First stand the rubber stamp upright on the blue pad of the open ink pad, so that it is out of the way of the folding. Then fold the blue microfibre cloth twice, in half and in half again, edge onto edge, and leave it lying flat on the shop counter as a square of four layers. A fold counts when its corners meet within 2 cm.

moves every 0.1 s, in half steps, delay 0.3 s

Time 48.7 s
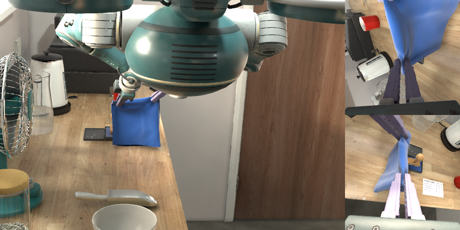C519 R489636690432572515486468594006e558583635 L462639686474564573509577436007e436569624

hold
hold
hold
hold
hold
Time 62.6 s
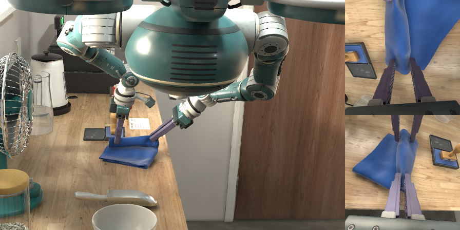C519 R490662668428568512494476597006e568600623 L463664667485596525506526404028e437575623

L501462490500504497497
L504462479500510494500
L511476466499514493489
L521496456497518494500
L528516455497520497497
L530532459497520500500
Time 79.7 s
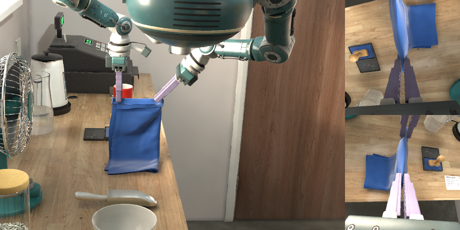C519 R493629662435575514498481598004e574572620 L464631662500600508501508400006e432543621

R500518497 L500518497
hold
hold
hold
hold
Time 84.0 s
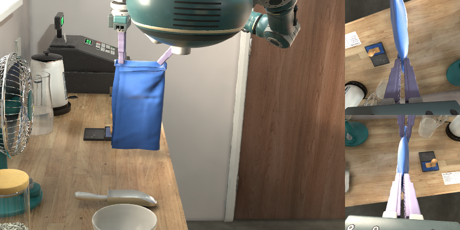C519 R494598661436577506509500600004e578563627 L466600664500600506491506401006e429528621

hold
hold
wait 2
R499510479496500501500 L497510480
R496520456492500500500 L496520456497502500500
R493526439487500501500 L495526438494502500500e475502480
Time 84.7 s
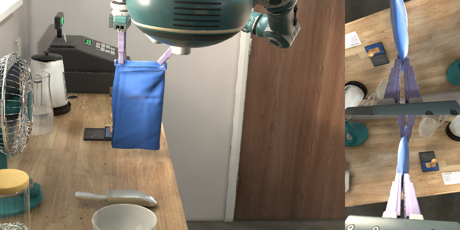C519 R494598661436577506509500600004e578563627 L466600664500600506491506401006e429528621

R493524433484500501500 L493524433493500501500e473500481
R495524429482500501500 L492524429490500501500e476504482
R495524426479500501500 L492524426489500500500e476508482
R495526429477500503500 L493526428489502500500
R495530432477500503500 L493532431490502501500
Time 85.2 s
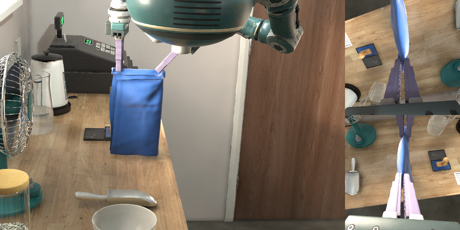C519 R493602650435576501510507599004e580566623 L465604653500600503491503400006e423528617

R495536438482500501500 L493538436489500503500
R495544441486498500500 L495542441487500501500
R496550445490500501500 L495548446489500500500
R496554450493500501500 L495554449490500501500
R497556455 L496556453490500501500
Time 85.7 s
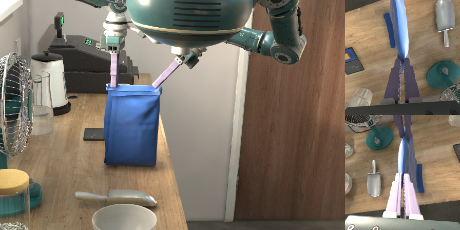C519 R492610632434574487509525596003e581572617 L463612634499600494491494401005e418532612

R496556459 L496556459492502500500
R497550466 L496550467493500501500
R499546473 L497544475493500501500
R499536482 L499538482494500500500
R500528486 L499530484
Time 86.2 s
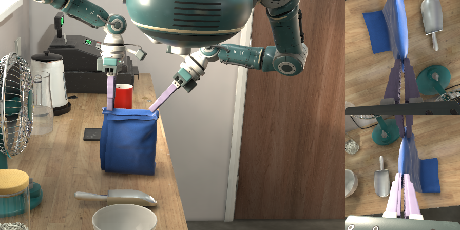C519 R490624619434573483509531595003e581578608 L462626621499599485490485402005e418540611

R500516492 L499516493497500500500
L499504499
hold
R501500501
hold
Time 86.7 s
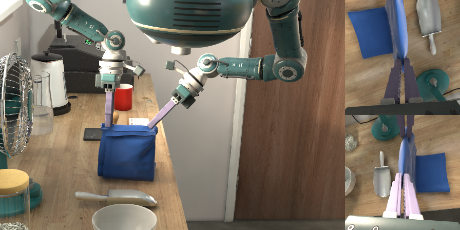C519 R490633614434573483509530595003e581580604 L461635617498598481491481402005e420545611

hold
hold
hold
hold
R500508489497498500500 L499508487499498501500
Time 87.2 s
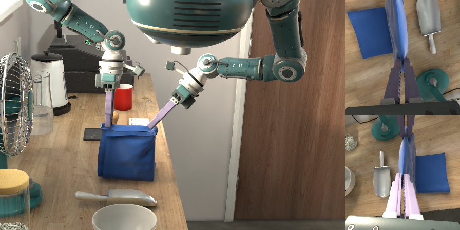C519 R490633614434573483509530595003e581580604 L461635617498598481491481402005e420545611

R499518479 L499518476497498500500
R499532476497498500500 L497532475497498500500
R497540486500498500500 L496540484e510518501
R499542504504498499500 L499542501
R500540523511500497500 L500540523
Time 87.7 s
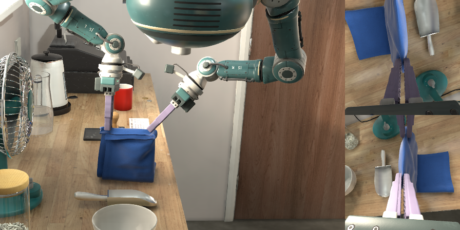C519 R490637611434572481508532595003e580581603 L461639613499598480492480402005e420547610

R503536537514500497500 L501536538503500500500
R503532542513500499500 L501530541
R501532544513500499500 L501532544503500500500
R501536541513502499500 L501536541503500500500
R503538540513502499500 L501538538504500499500
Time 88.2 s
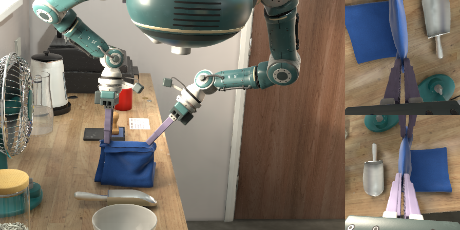C519 R490646616435574486507525597003e577582602 L461648618498598481492481402005e424551612

R501538538513500499500 L501538535504500499500
R500540537513500499500 L500540537506500500500
R501542533513500499500 L500540534506500500500
R501540530513500499500 L500538528506500500500
R501536527513502499500 L500534525506500500500
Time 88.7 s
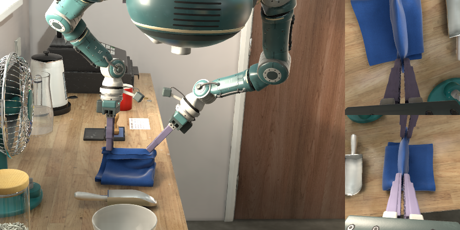C519 R490657627435576495507513599003e569583605 L461659629499599483492483402005e433559614

R501532524511502497500 L500530523
R501528518510500499500 L500526520503500500500
R500524517508500500500 L500522517
R501520513507500499500 L500520514503500500500
hold
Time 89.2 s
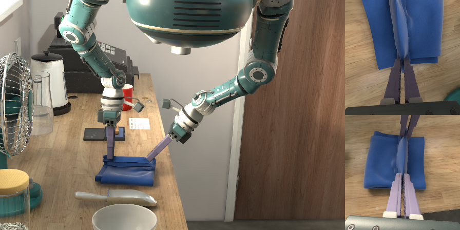C519 R490666633436577502508504600003e562584605 L461667635499599486492486401005e440565614

R500504503
hold
hold
R500488494499500501500 L499490493
R500476486493500501500 L499476484497500500500
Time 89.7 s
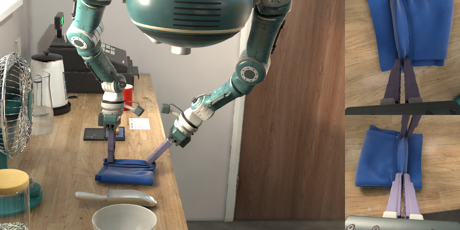C519 R490669635436577504507500600003e557584605 L461670637499599487492487401005e445568613

R499464476489500500500 L497464477494500500500
R496458470487500501500 L496458470490500501500
R495454466484500501500 L493454465490500501500
R496454465482498501500 L495454463487498501500
R495456466483498503500 L495456463487498501500
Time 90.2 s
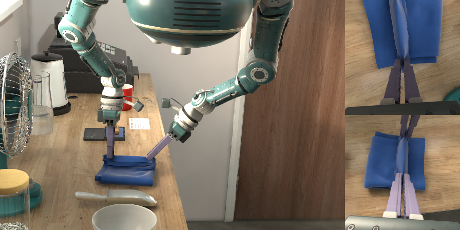C519 R489663632436577500508506600003e563583606 L461665634499599485492485401005e440564614

R495462466484498501500 L495462466486498500500
R493468467486500500500 L493470467486500500500
R494476477489500500500 L493478476487500501500
R496496496 L496496493
R499514516501498501500 L499514513
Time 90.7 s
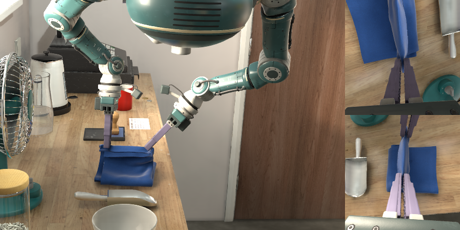C519 R488652623435575489507519598003e571582606 L459654625499597476494476403005e431557614

R500528525506498500500 L500528525
R501534530510500499500 L501534530503500500500
R501538533516500499500 L500538531508500500500
R501540533518500499500 L501540533514500500500
R501540530518500499500 L500538531516500499500
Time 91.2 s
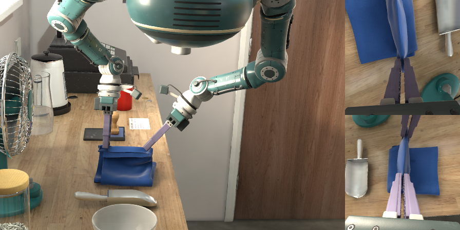C519 R487654624435575488506520598003e569582607 L459656626498596471494471404005e433558615

R501536527518500499500 L500536525516500499500
R501532524518500499500 L500532523513500499500
R501530518516500499500 L500528520508500500500
R501524516513500499500 L501522518506500500500
R501518513510500499500 L500518514506500500500
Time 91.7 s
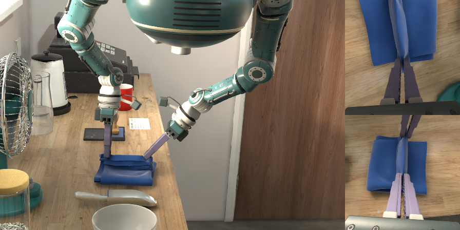C519 R488664632435576500505505600003e561583607 L459666633499598482494482402005e439564614

R500510508 L500510508
hold
hold
hold
R500502500500500500522 L500500500500500500521
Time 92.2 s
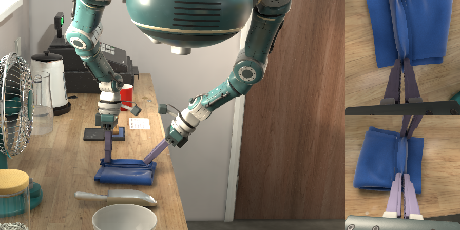C519 R488669635436576506505497600003e555583605 L459670637499599486494486401005e445568613

hold
R500500500
hold
hold
hold
R500498508506500500500 L499500507506500500500
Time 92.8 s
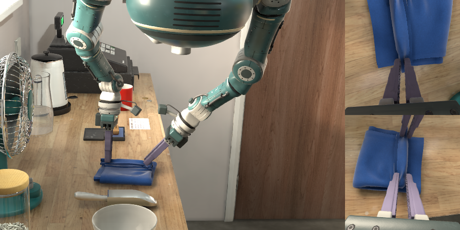C519 R488669635436576506505497600017e555583605 L459670637499599486494486401013e445568613

R501496521513500499500 L500498520513498499500
R503490534520500497500 L501490533520500500500
R503480542524500499500 L503482542524500499500
R501468535523500500500 L503468537523500497500
R500454517 L501454521516500499500e459456513
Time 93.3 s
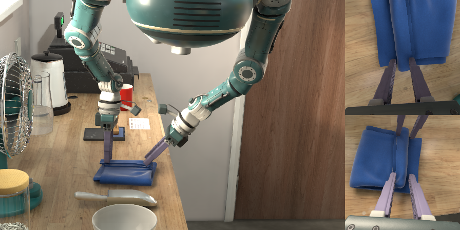C519 R488668637436576509505492600025e555583605 L459670639500600490494490401026e444568613

R500446506506500500500 L501446507508500500500
R501448501 L500448500
R500454497500502500500 L499454496
R500460497497502500500 L500460494500500500500
R500470497 L500472494
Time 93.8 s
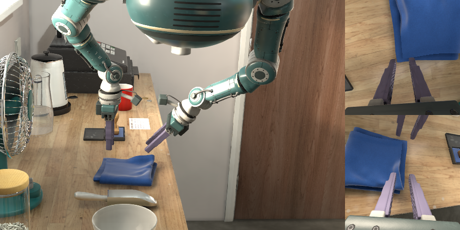C519 R488657644437575521505477597025e566584605 L459659646500600507494507400026e433557616

hold
L500498500
hold
hold
R500504500 L501504499
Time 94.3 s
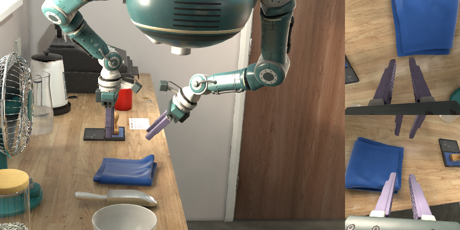C519 R488650643437575520506479597025e569584604 L459652645500600507494507400026e429553615

R500518500e501514504 L501518499e500516500
R499534499e501532504 L500536500e500534500
R500544500e501542501 L499544499e500542500
R500540500e501542501 L500540500e497540500
R500528500e503532500 L501528501e497528500
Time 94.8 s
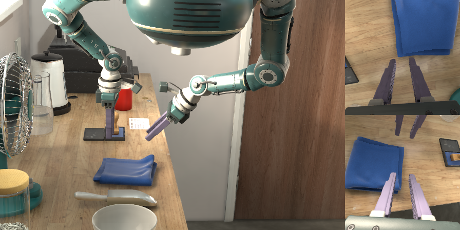C519 R488652643437575520506479597025e569585604 L459654645500600507494507400026e430554615

Re501516499
hold
hold
hold
hold
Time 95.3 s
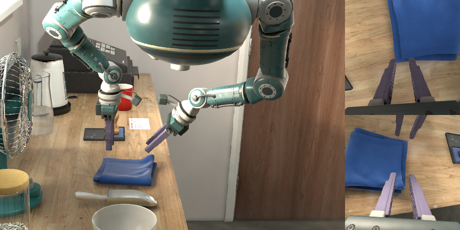C519 R488660643437575520506479597025e570594604 L459662645500600507494507400026e429562616

R506504500501500501493 L497502480501508501512
R510506501503500500484 L493506459503516503530
R514512500504500499500 L490514448503520503500
R510516501504500499482 L489522449503522503536
R508520500503500500500 L493530453501520504500
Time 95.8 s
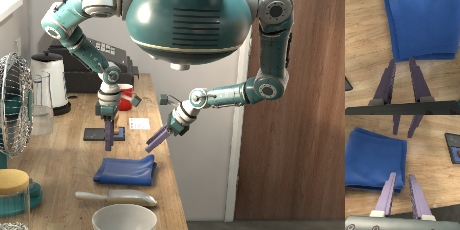C519 R489660643437575521506478597025e570593604 L459662642500600508490508401026e429562615

R504520501 L495534463501516501500e494528477
R501518501 L496532476500512500500e497526480
R499514501 L494526486500508500500
L500516494
hold
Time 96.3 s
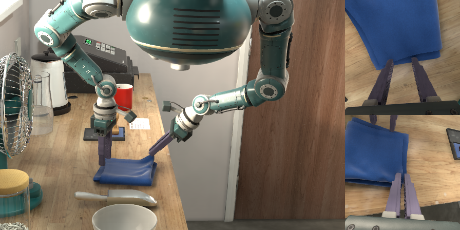C519 R491665644437574523506476597005e570594603 L457669630499600510473509404041e425566610

hold
hold
R500514497 L499508501
R499526499 L497516500
R500528500 L499518499500502500500
R501522501 L499514501500502500506
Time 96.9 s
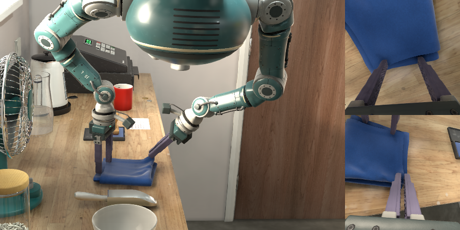C519 R491666644437574523506476597005e569594604 L457672629499600510471509405062e426569608

R500514500
L500504503499500501509
hold
L500504503499500501504
hold
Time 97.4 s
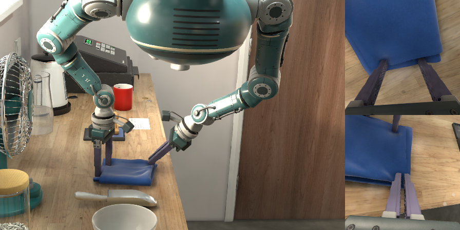C519 R491672644437574523506476597005e565593605 L456675630500600510470509405071e428571609

L500504503500500500503
L501504504
hold
L501502504
L501502504500500500500
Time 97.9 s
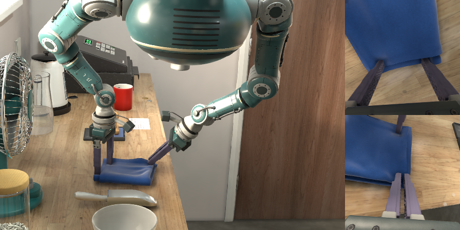C519 R491672644437574523506476597005e565594605 L457675630499600509470508405077e428571609

L501504504
hold
hold
L501498501492500503500
L500496503486500506500
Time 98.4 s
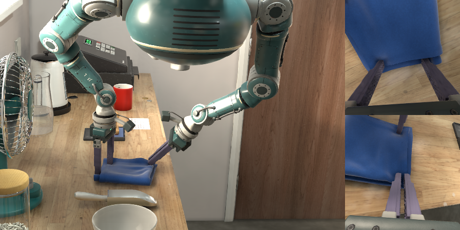C519 R491672644437574523506476597005e565594605 L457675631499600508470507405077e429571610

L499494501482500507500
R501498499500500500509 L500490500483500506500
R501488499 L501484499489500503500
R501476499500500500527 L500476497
R501460499 L500464497
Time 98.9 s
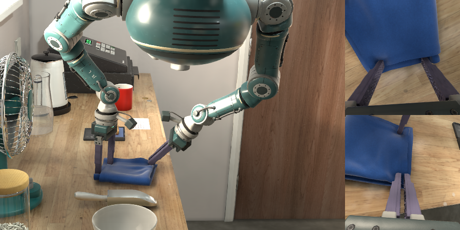C519 R491672644437574523506476597005e565594605 L457674631496600498470497405077e432569614

R503448497500500500540 L499452499
R511438494497500500540 L499442499
R517434492496500501537 L499436496500498500500
R521438490496498501500 L499440496500496500500
R523446489493498501500 L497446494499494501500
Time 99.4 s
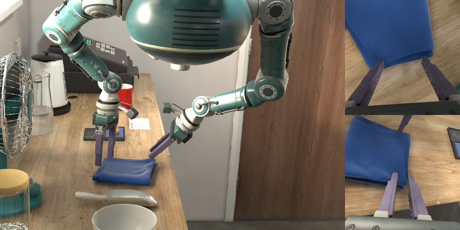C519 R491664643437574523506476597023e571594603 L457666631495600495470493405077e429565614

R524454490492500500500 L497454494499494501500
R523462492493500501500 L499462496500494500500e487472499
R513480493496500501500 L499478499
R504494499 L500492500
hold
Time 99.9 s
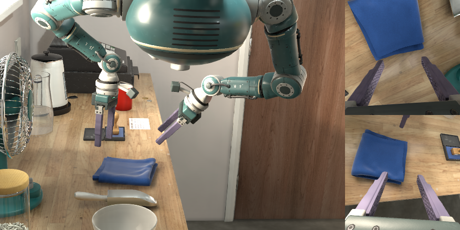C519 R497649641437575519506480598060e582591602 L456651630495600495474494404077e422555613

hold
L501524513504502499481
L501548527511504497500
R500500500 L503566531516504496500
L503570528517504494500
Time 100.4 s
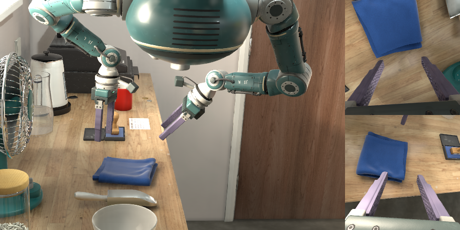C519 R499646640436575517506482598060e584590602 L456650631495600496475495403077e422554613

L501570521516504496500
L499564513511502497500
L500552506507502499500
L500542503
L501532501503500500500
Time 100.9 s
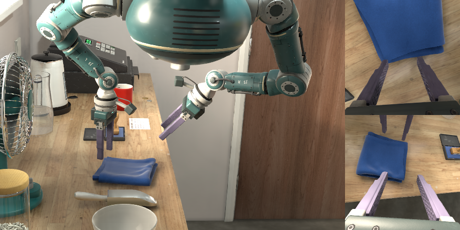C519 R499646640437575517506482598060e584590602 L457666637499600507472507404058e426563613

L500522500501500499508
L500512503500498500500
L499506504500496500512
L499504504500496500500
L499504501499496501505
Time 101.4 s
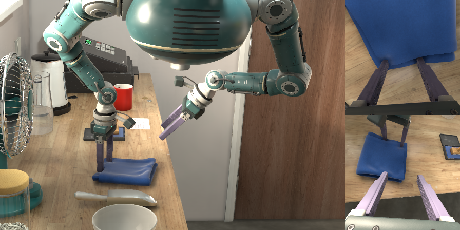C519 R499646640436575517506482598060e584590602 L457675637499600510471509405061e431570612

L500504503499496501500
L500504503499496501504
L500502503
L500504503500498500500
L500504506500496500500
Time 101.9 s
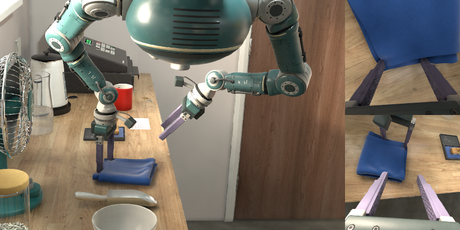C519 R499646640436575517506482598060e584590602 L457675639499600509475508404077e432571612

hold
L500502503500498500500
hold
hold
hold
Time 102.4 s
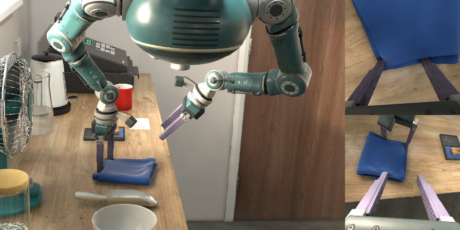C519 R499646640436575517506482598060e584590602 L457675639498600508477507403078e433571613

L499500501494500503500
L499496501487500504500
L500494503484500504500
L501492501486500503500
L501484499490500501500
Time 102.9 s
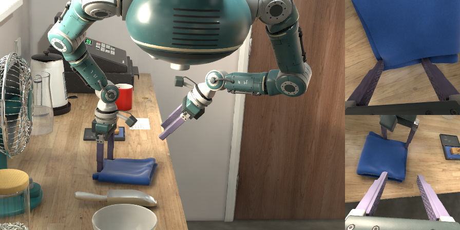C519 R499646640436575517506482598060e584590602 L457675640497600505477504403078e433571613

L501472499e493476513
L500460497
L499448496
L499438490499498501500
L497434486
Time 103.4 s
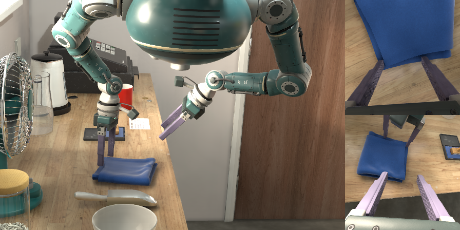C519 R499646640436575517506482598060e584590602 L457669640496600497477496403078e434566617

L496438479500498500500
L494446475499496499500
L496454473
L496462476499496501500
L497478486
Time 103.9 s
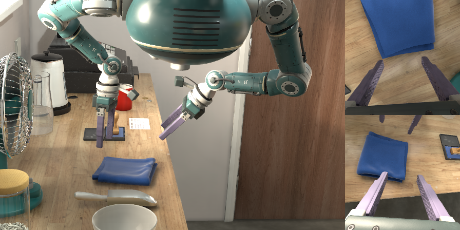C519 R499646640436575517506482598060e584590602 L456654636496600497478496403078e426557616

hold
hold
hold
hold
hold
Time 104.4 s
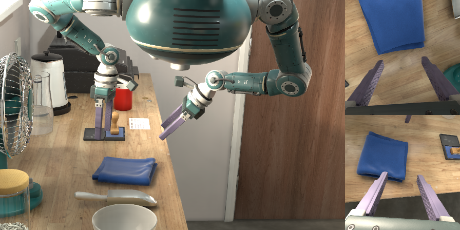C519 R499646640436575517506482598060e584590602 L455647632495600496480495402078e421552613

hold
hold
hold
hold
hold
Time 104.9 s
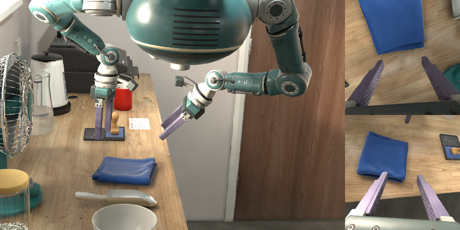C519 R499646640436575517506482598060e584590602 L455647632495600496480495402078e421552613

hold
hold
hold
hold
hold
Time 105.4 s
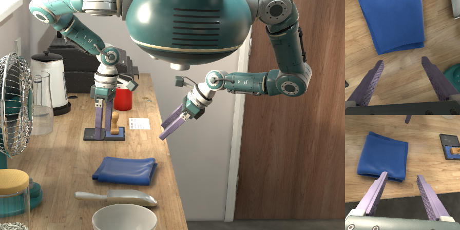C519 R499646640436575517506482598060e584590602 L455647632495600496480495402078e421552613

done
